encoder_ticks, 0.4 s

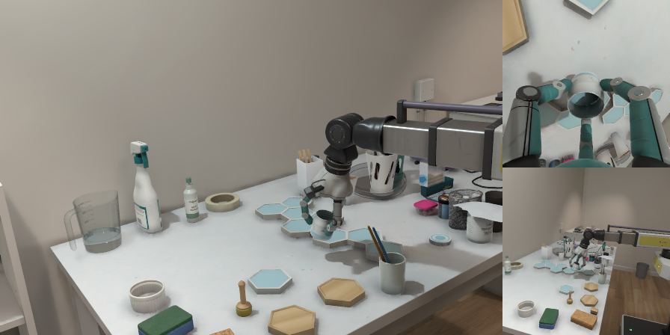R joints -15 83 83 0 -74 33, 703 170 101, 27 7 -96, 92 -33 23, 48, tips 0 -33 146, 27 16 146, -28 16 146. Torso joints 617. Camera -177 921 615, 81 -51 -30, -55 -83 -8
1883,83,83,2049,1210,2425,48,0,-33,146,27,16,146,-28,16,146,617

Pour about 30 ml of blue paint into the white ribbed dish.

1823,109,109,2053,1296,2499,33,0,-24,144,16,10,143,-15,9,142,618
